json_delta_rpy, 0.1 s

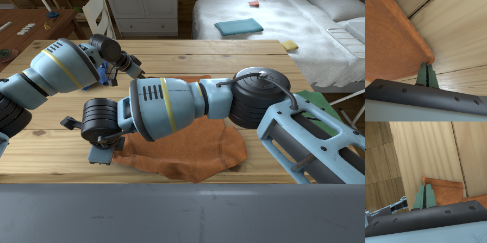R 342 241 837, 0 38 -92, 100 0 0, 4. L 686 174 837, 33 -33 -88, 71 71 0, 3. Base. Head 0 58. Camera 193 0 1266, 53 0 -85, 0 -100 0

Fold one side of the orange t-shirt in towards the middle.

{"right": {"position": {"x": 0.8, "y": -3.6, "z": 8.5}, "rotation": {"roll": 0.2, "pitch": 0.0, "yaw": 0.1}, "grip": 0.06}, "left": {"position": {"x": -0.2, "y": -0.6, "z": 4.0}, "grip": 0.00}}
